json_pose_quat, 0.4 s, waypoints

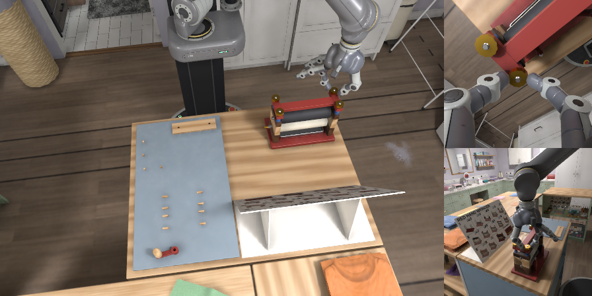R 423 441 200, 0 0 -100, -68 -73 0, 23, tips 0 -24 176, 30 125 157, 0 22 179, -30 124 157. Base. Camera 1158 -5 1055, -54 4 -84, 13 99 -4
{"arm": {"position": [0.423, 0.441, 0.200], "rotation": [0.002, -0.930, 0.367, 0.000], "gripper": 0.023, "thumb": [0.000, -0.024, 0.176], "index": [0.030, 0.125, 0.157], "middle": [0.000, 0.022, 0.179], "ring": [-0.030, 0.124, 0.157]}, "base": [0.000, 0.000, 0.000]}

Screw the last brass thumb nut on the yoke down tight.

{"arm": {"rotation": [0.001, -0.932, 0.364, 0.000], "gripper": 0.034, "thumb": [0.000, -0.031, 0.175], "index": [0.030, 0.124, 0.158], "middle": [0.000, 0.028, 0.177]}}
